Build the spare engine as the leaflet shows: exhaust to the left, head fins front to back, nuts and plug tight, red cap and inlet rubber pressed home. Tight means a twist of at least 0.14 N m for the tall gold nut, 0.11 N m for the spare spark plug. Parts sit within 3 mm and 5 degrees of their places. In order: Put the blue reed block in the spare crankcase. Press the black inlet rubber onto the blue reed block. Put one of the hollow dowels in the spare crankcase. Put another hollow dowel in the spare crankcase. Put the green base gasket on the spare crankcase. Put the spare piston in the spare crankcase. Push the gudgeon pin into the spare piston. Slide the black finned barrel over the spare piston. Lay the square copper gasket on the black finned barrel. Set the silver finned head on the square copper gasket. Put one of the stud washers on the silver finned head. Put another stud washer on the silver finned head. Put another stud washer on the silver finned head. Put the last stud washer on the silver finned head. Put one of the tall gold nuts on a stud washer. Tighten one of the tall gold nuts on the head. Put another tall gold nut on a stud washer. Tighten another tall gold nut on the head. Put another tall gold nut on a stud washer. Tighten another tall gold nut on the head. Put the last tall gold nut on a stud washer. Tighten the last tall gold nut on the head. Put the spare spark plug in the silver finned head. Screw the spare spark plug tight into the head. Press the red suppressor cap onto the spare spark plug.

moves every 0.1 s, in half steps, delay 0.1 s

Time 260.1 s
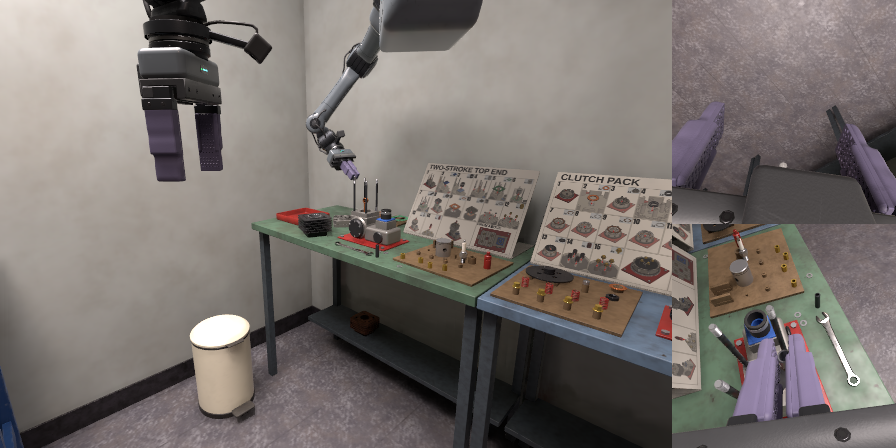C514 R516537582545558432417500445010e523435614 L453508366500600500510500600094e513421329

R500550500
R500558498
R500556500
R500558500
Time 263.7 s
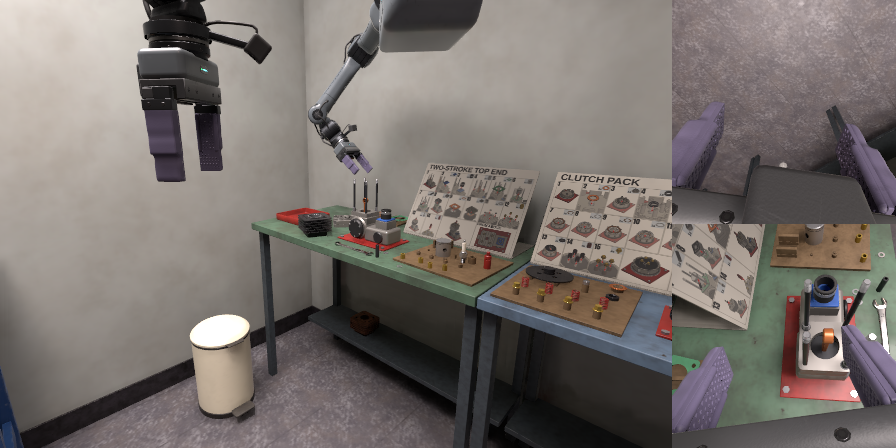C514 R530534604561571464453496412089e527424617 L453508366500600500510500600094e513421329

R574536566507434507500
R574564564506436503500
R569582561506438499500
R563592558507440497500e475560481
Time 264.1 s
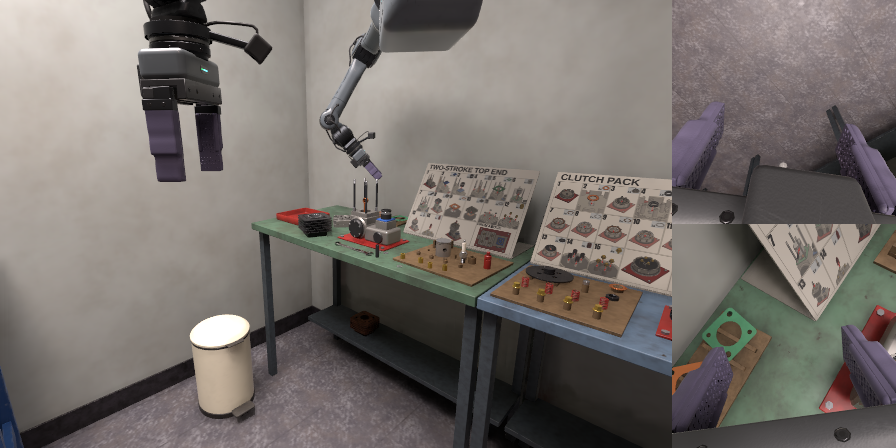C514 R546547618568573500501499400089e527428616 L453508366500600500510500600094e513421329

R561596557505442493500e476576473
R561594555506444491500e482586466
R559592555506444487500e484598454
R554584550506448487500e494596450
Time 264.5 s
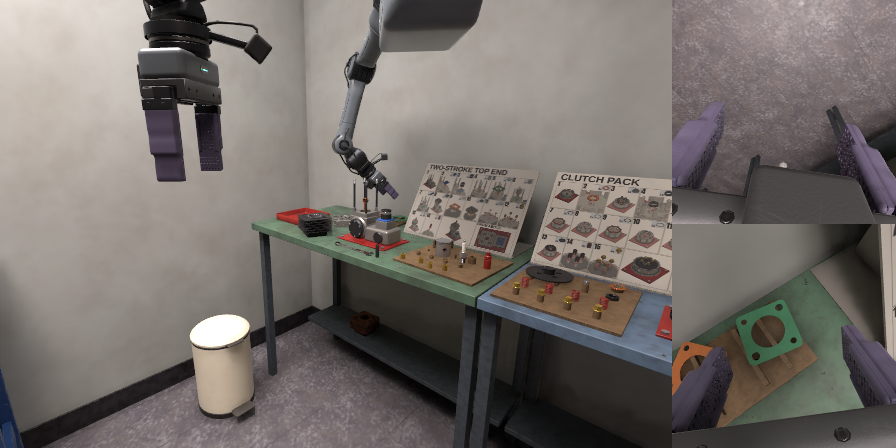C514 R559567631567567532543501410089e522447608 L453508366500600500510500600094e512421329

R534554528503468492500e504564466
R514520511e506524487
R501506504
R500504500500498500500
